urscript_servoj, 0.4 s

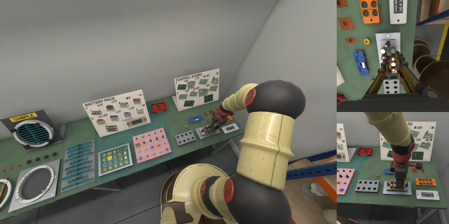R joints 23 -2 59 92 0 32 -128, 452 -175 95, 0 0 -100, -96 -27 0, 16. Torso joints 261. Base. Camera 47 186 941, 55 -3 -83, -5 -100 0
servoj([0.3936, -0.0392, 1.0271, 1.6009, -0.0030, 0.5498, -2.2398])
rq_move(225)
set_torso([0.261])
set_base([0.000, 0.000, 0.0000])

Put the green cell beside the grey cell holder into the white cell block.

servoj([0.3930, -0.0401, 1.0273, 1.6020, -0.0071, 0.5503, -2.2359])
rq_move(196)
set_base([0.000, 0.000, 0.0001])
